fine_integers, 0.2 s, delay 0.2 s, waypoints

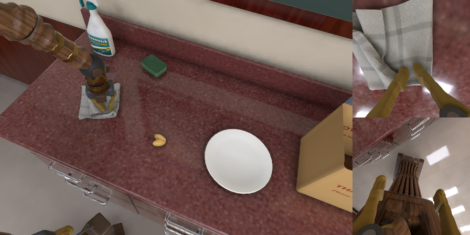R 299 18 1143, 0 -1 -100, 0 -100 1, 100. L 424 494 896, 0 1 -100, 98 -18 0, 10. Camera 444 -20 1574, 25 47 -85, 92 -39 6
29886,1829,114321,31355,-3,4,10000,42408,49397,89584,-24107,-20043,-63,1002

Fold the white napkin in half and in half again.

29864,1803,114314,31362,-1,19,10000,38271,50085,89138,-24088,-20039,-34,7407
